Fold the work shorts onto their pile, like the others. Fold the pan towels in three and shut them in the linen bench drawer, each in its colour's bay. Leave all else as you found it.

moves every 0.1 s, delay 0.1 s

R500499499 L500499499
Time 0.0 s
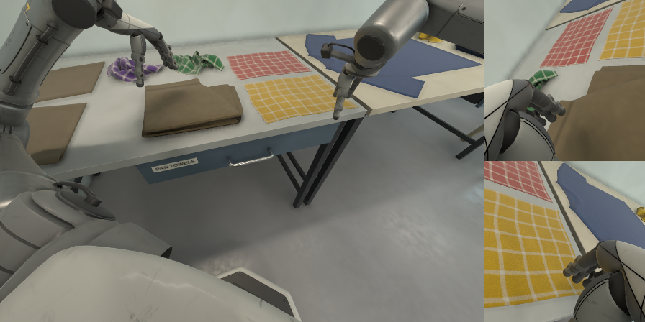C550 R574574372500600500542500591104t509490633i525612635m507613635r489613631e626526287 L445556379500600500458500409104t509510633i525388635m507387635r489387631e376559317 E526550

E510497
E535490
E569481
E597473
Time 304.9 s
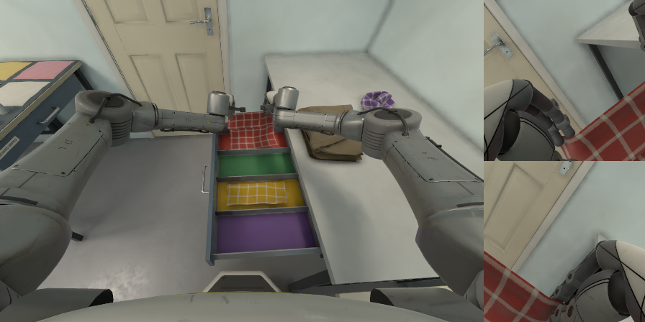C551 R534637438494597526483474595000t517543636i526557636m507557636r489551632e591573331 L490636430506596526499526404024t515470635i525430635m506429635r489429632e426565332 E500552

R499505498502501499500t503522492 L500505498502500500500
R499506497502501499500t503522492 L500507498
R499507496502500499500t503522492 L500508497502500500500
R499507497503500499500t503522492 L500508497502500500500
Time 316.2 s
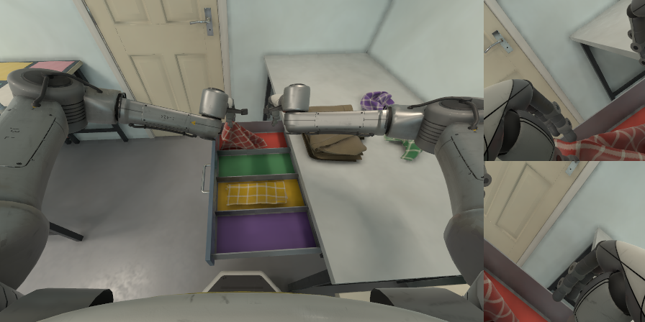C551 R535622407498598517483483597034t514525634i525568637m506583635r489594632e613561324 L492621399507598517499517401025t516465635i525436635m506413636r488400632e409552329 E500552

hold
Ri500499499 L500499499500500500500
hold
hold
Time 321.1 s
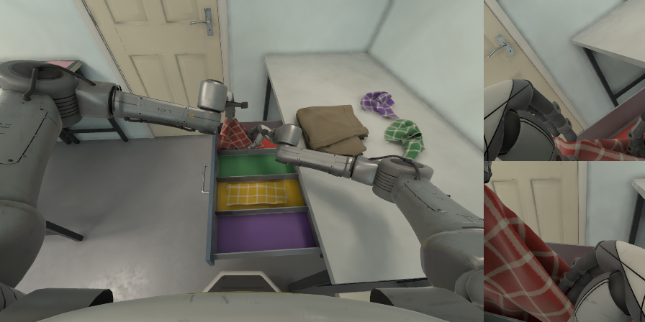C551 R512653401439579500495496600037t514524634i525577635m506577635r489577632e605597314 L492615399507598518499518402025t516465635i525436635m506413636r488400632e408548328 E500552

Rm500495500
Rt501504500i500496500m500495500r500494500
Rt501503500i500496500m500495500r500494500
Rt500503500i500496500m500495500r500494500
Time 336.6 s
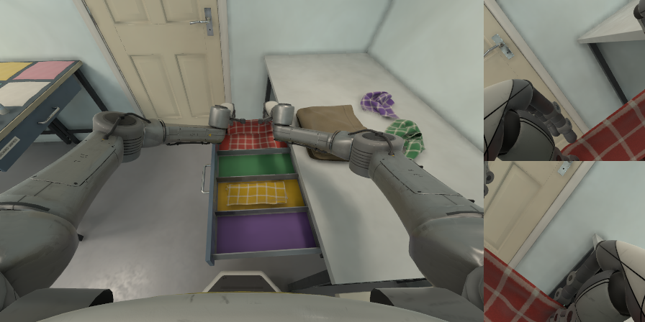C551 R534648437497594533484467593000t517539635i525554636m506555638r488551631e588587326 L490647431506594533499533405024t516465635i525436635m506413636r488400632e428577329 E500552

R500504495t503526490 L499506495
R500504494t503526490 L500504493
R500504493499500500500t503526490 L500503492
R500503492t503526490 L500501492499500500500
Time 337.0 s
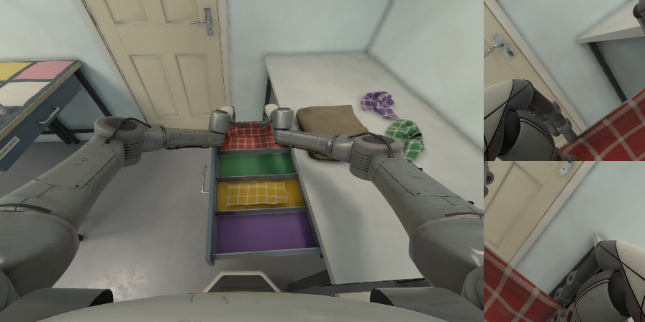C551 R534651435497594534484466593000t517539635i525554636m506555638r488551631e589589325 L490650429506594534499534406024t516465635i525436635m506413636r488400632e428580328 E500552

R500502491499500500500t503526490 L500501491
R501502491499500500500t503526490 L500501491499500500500
R500501491498500500500t503526490 L501501491498500500500
R500501491t503526490 L500501491
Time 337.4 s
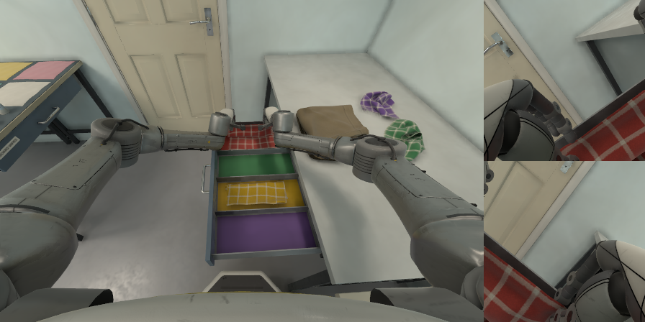C551 R534653432497595532484468593000t517539635i525554636m506555638r488551631e592589324 L490651426506594532499532405024t516465635i525436635m506413636r488400632e426580328 E500552

R500500491499500500500t503526490 L500501491498500500500
R500500492498500500500t503526490 L500501492
R500500493t503526490 L500499493499500500500e501497501
R500499494t503526490 L499499494
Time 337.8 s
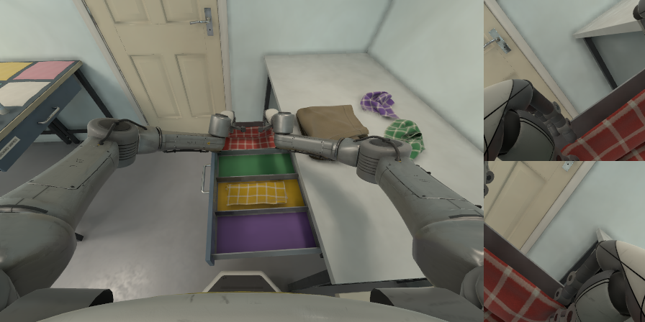C551 R534653429497595530484470594000t517539635i525554636m506555638r488551631e594589323 L490652423506595530499530405024t516465635i525436635m506413636r488400632e424580327 E500552

R499499495t503526490 L499499496499500500500
R499499497t503526490
Rt503526490
Rt503526490
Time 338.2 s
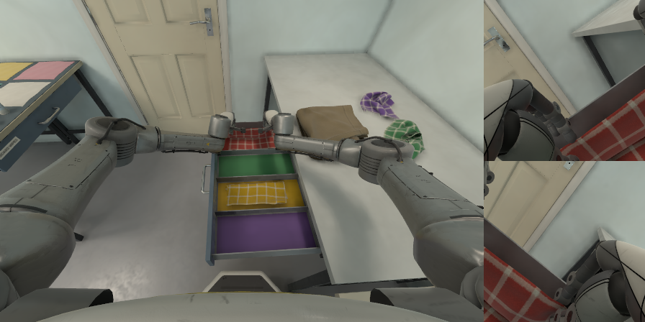C551 R534654427497595530484470594000t517539635i525554636m506555638r488551631e595589323 L490652421506595529499529404024t516465635i525436635m506413636r488400632e424579328 E500552

Rt503526490
Rt503526490
Rt503526490
Rt503526490
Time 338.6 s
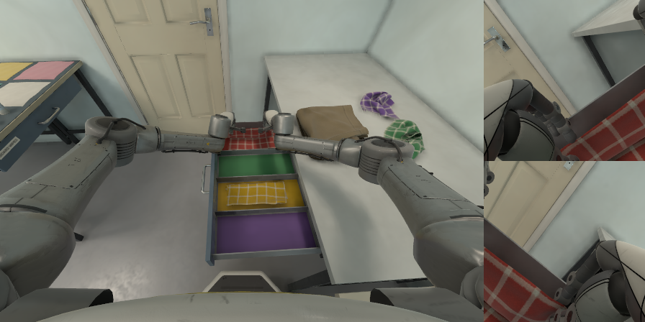C551 R534654427497595530484470594000t517539635i525554636m506555638r488551631e595589323 L490652421506596529499529404024t516465635i525436635m506413636r488400632e424579328 E500552

Rt503526490
Rt503526490 L500498498
R500499497t503526490 L500498497
R500499495499500499500t503526490 L500499495
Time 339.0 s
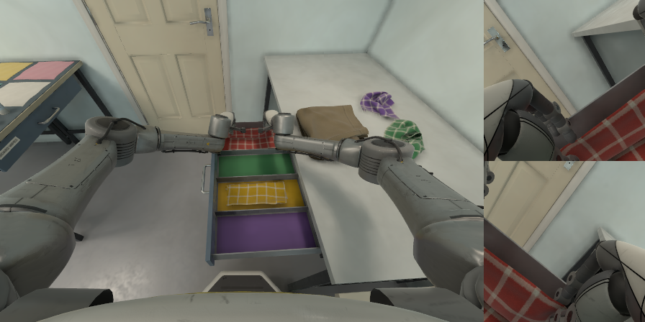C551 R534654427497595530484470594000t517539635i525554636m506555638r488551631e595589323 L490652421506596529499529404024t516465635i525436635m506413636r488400632e424579327 E500552

R501499494t503526490 L500499494499500500500
R501498493499500500500t503526490 L499499492
R501499491498500500500t503526490 L500500491499500500500
R501500491t503526490 L500501490499500500500
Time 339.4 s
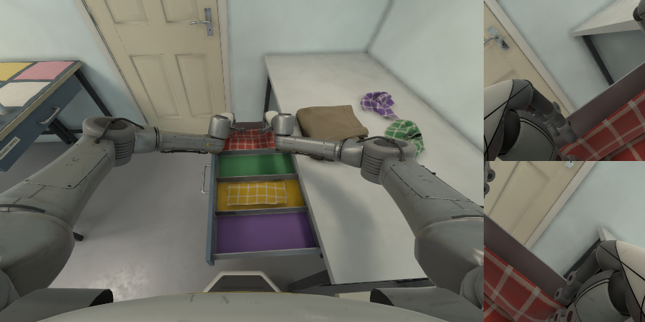C551 R534654425498596529484472595000t517539635i525554636m506555638r488551631e596589323 L491652419506596528499528404024t516465635i525436635m506413636r488400632e422579327 E500552

R500501491498499500500t503526490 L499501491499500500500
R501501491t503526490 L499501491498500500500
R501500491498500500500t503526490 L499501491
R501501491t503526490 L500500491499501500500
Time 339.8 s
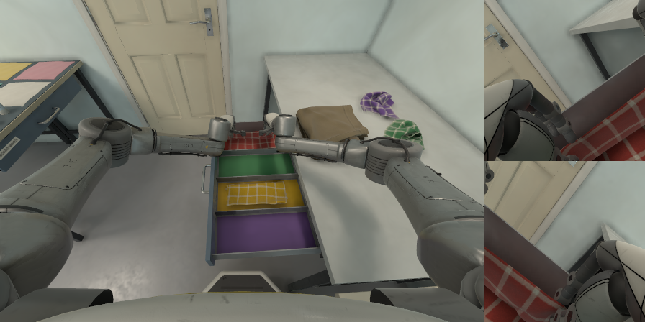C551 R535654422498597526483474595000t517539635i525554636m506555638r488551631e599588322 L491653415506596526499527404024t516465635i525436635m506413636r488400632e420579327 E500552

R501501492498500499500t503526490 L500501492498501500500
R500502492t503526490e500496502 L500502492498500500500
R500503492498500500500t503526490e500496503 L500502492498500500500
R500504492497500500500t503526490e499498502 L500503493497500500500e502497502
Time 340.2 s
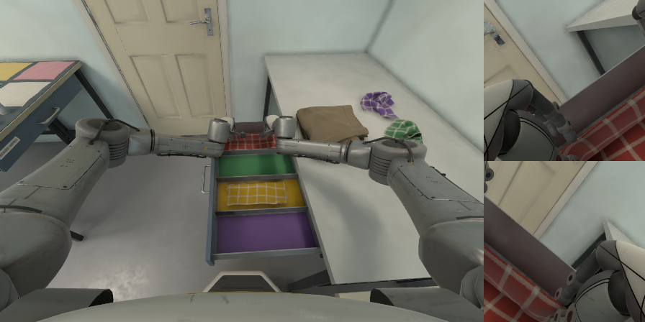C551 R535656418499597523483477596000t517539635i525554636m506555638r488551631e601587322 L491654412506597524499524403025t516465635i525436635m506413636r488400632e419579326 E500552

R500504493496500500500t503526490e498500501 L500503494497500500500e503497502
R501504494496500500500t503526490e497500501 L500504493497500500500e503499501
R500506494497499499500t503526490e497500501 L499505493497500500500
R500506495497500499500t503526490e496498502 L499505495496500500500
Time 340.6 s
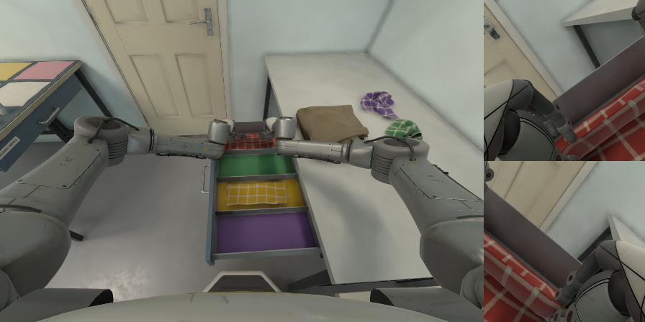C551 R535658415499598518483482597000t517539635i525554636m506555638r488551631e601587322 L491656409507598520499520402025t516465635i525436635m506413636r488400632e419578327 E500552

R500505496496500500500t503526490 L499506496495500499500
R500504497495500500500t503526490 L500505497495500499500
R500504497495500500500t503526490 L500505497496500500500
R500503497496500500500t503526490 L500503497497500500500
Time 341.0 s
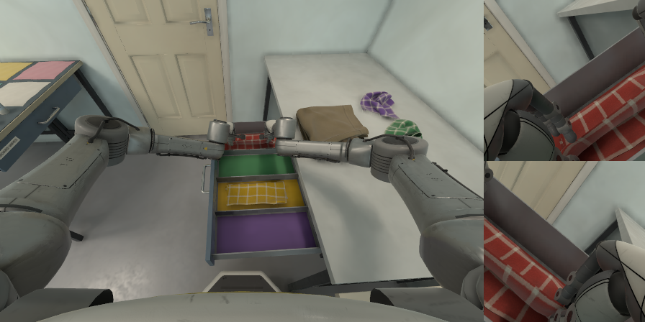C551 R535660414499599513483487598000t516539635i525554636m506555637r488551631e600586323 L491659408508599513499514401025t516465635i525436635m506413636r488400632e419577327 E500552

R499503498497500499500t503526490 L500502498497500500500
Rt503526490 L500501499
Rt503526490
Rt503526490
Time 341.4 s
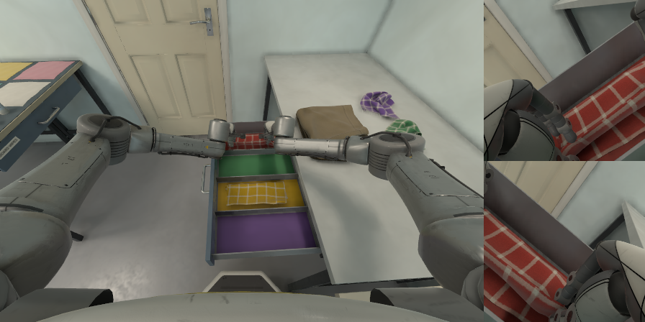C551 R535662414500600509483492598000t516539635i525554636m506555637r488551631e598585324 L491660407508599509499510400025t516465635i525436635m506413636r488400632e420577327 E500552

Rt503526490
Rt503526490
Rt503526490
Rt503526490
Rt503526490
Rt503526490 L499498498
Rt503526490 L498498498
R501499498t503526490 L497498499
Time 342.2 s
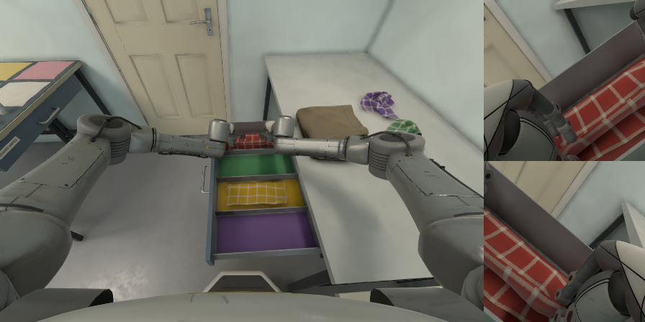C551 R535662414500600509483491598000t516539635i525554636m506555637r488551631e598585324 L491660407508599509499510400025t516465635i525436635m506413636r488400632e420577327 E500552

Rt503526490 L496498499
R501500499t503526490 L495497499
Rt503526490 L494496499
R502499499t503526490 L494496499
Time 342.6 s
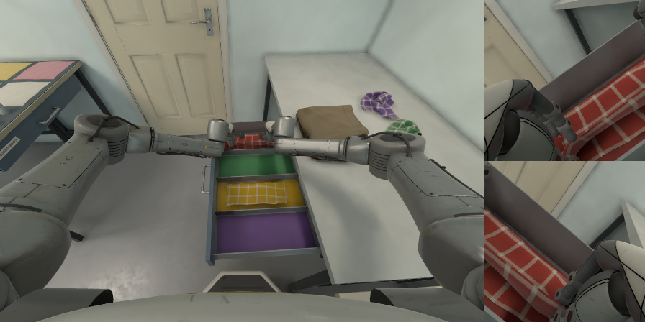C551 R535662413500600509483491598000t516539635i525554636m506555637r488551631e599585324 L490660407508599510499510400025t516465635i525435636m506413636r488400632e419577327 E500552

Rt503526490 L494496499
Rt503526490 L494497499
Rt503526490 L494497500
Rt503526490 L495497500
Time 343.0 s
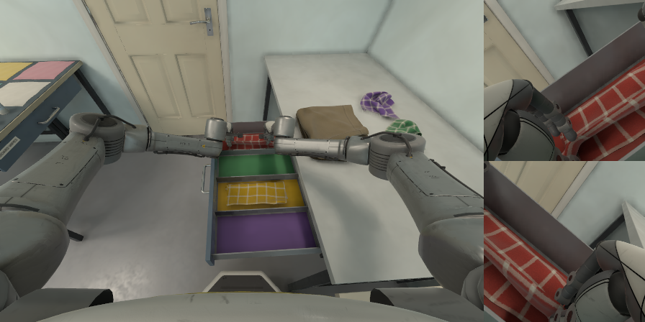C551 R535662413500600509483491598000t517539635i525554636m506555637r488551631e599585324 L488658407508599510498510400026t516465635i526433636m506413636r488400632e417576327 E500552

Rt503526490 L495497499
Rt503526490
R504500500500500500500t503526490
R504500500t503526490
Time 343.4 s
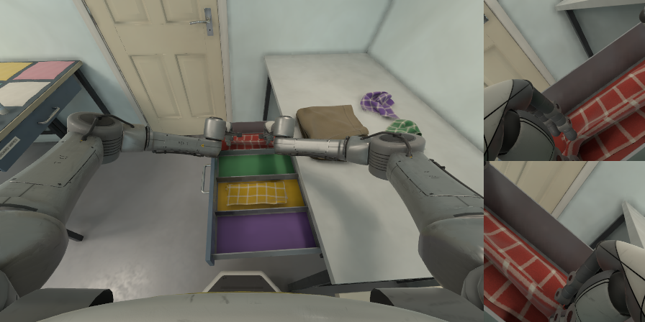C551 R535662413500600509483491598000t517539635i525554636m506555637r488551631e599585324 L488658406508599509498510400026t516465635i526433636m506413636r488400632e417575327 E500552

Rt503526490
Rt503526490
Rt503526490
Rt503526490
Rt503526490
Rt503526490
Rt503526490
Rt503526490
Rt503526490
Rt503526490
Rt503526490
Rt503526490
Rt503526490
Rt503526490
Rt503526490
Rt503526490
Rt503526490
Rt503526490
Rt503526490
Rt503526490
Rt503526490
Rt503526490
Rt503526490
Rt503526490
Rt503526490
Rt503526490
Rt503526490
Rt503526490
Rt503526490
Rt503526490
Rt503526490
Rt503526490
Rt503526490
Rt503526490
Rt503526490
Rt503526490
Rt503526490
Rt503526490
Rt503526490
Rt503526490
Rt503526490
Rt503526490
Rt503526490
Rt503526490
Rt503526490
Rt503526490
Rt503526490
Rt503526490
Rt503526490
Rt503526490
Rt503526490
Rt503526490
Rt503526490
Rt503526490
Rt503526490
Rt503526490
Rt503526490
Rt503526490
Rt503526490
Rt503526490
Rt503526490
Rt503526490
Rt503526490
Rt503526490
Rt503526490
Rt503526490
Rt503526490
Rt503526490
Rt503526490 L496499499500497500500
Rt503526490 L497499499500496500500
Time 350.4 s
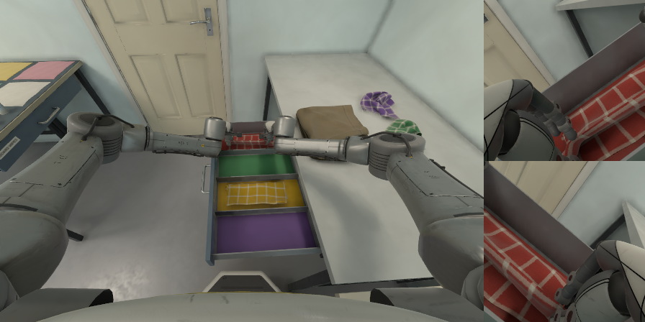C551 R535662413499600509483491598000t517539635i525554636m506555637r488551631e599585324 L488658406508599509499510400026t516465635i526433636m506413636r488400632e417575327 E500552

Rt503526490 L497499499500494499500
Rt503526490 L497498499500493498500
Rt503526490 L497498499500492498500e504501501
Rt503526490 L497498499499491498500
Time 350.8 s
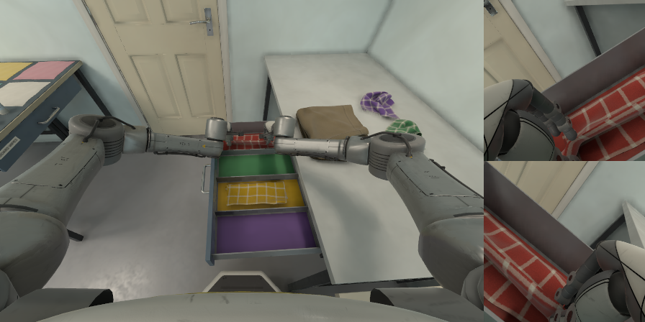C551 R535662413499600509483491598000t517539635i525554636m506555637r488551631e599585324 L488657406510599510507509401026t516465635i526433636m506413636r488400632e417577326 E500552

Rt503526490 L498498499499490498500
Rt503526490 L498498498500490498500
Rt503526490 L497498498500490498500
Rt503526490 L497498498500490498500
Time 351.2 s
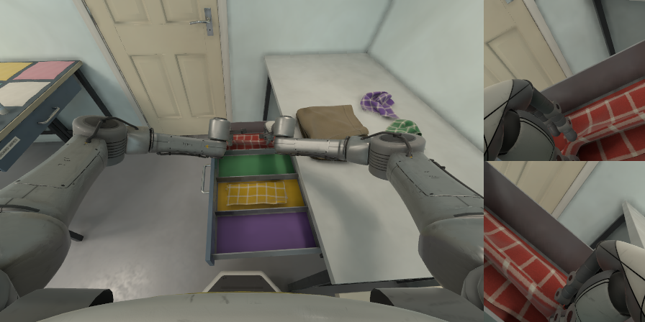C551 R535662413499600509483491598000t517539635i525554636m506555637r488551631e599585324 L489657406513599511520508402025t516465635i526434636m506413636r488400632e418577327 E500552

Rt503526490 L497499499499490498500
Rt503526490 L497499499499491498500
Rt503526490 L498498499500491498500
Rt503526490 L498497499500490498500
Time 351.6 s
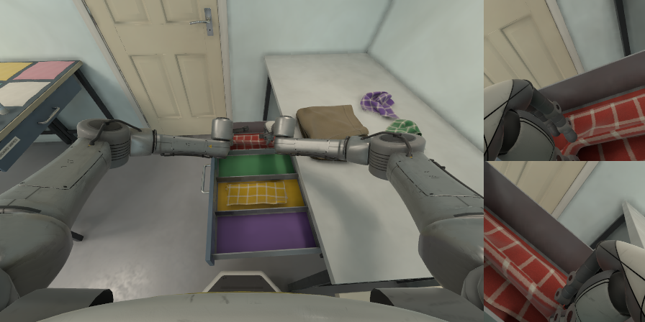C551 R535662413499600509483491598000t517539635i525554636m506555637r488551631e599585324 L489657406515598511533506406025t516465635i526436636m506413636r488400632e420579326 E500552

Rt503526490 L497497499500490498500
Rt503526490 L497498499500491498500
Rt503526490 L497499499499491498500e507502501
Rt503526490 L498499499499490498500
